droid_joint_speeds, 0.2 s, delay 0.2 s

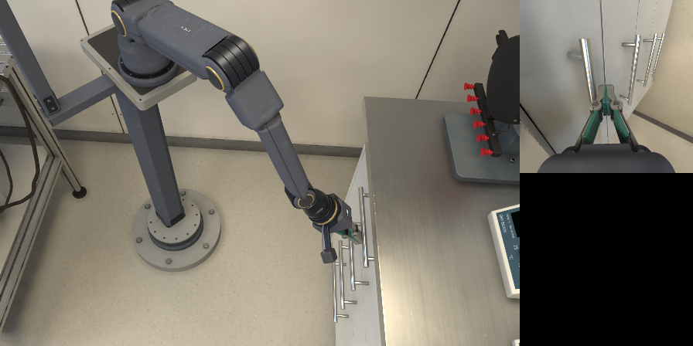R joints 3 68 11 89 -71 -18 118, 661 142 788, 45 45 -77, -55 -55 -63, 0. Camera 843 -337 1725, -40 38 -83, 66 75 2

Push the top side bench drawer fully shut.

[0.17, -0.37, -0.14, 0.63, 0.22, -0.28, -0.37, 0.75]
